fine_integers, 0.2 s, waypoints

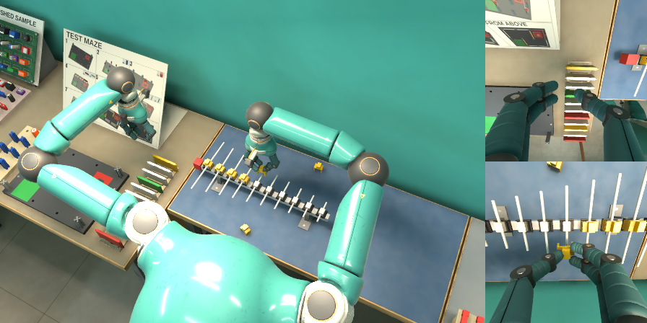R 444 91 127, 2 1 -100, -2 100 1, 8, tips 0 -12 146, 12 14 148, -12 12 147. L 367 457 167, 0 0 -100, -3 -100 0, 24, tips 0 21 146, 12 -20 147, -12 -20 147. Base. Camera -244 -263 1262, 49 30 -82, 45 -89 -5
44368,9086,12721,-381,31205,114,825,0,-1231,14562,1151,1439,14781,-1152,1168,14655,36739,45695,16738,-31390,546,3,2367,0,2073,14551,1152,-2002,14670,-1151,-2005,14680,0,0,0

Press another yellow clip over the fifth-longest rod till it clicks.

41734,9494,12521,439,31377,100,0,0,-92,14093,1151,147,14269,-1152,389,14362,36772,45669,16757,-31388,544,-2,2361,0,2132,14541,1152,-1947,14658,-1151,-2014,14675,-13,9,3
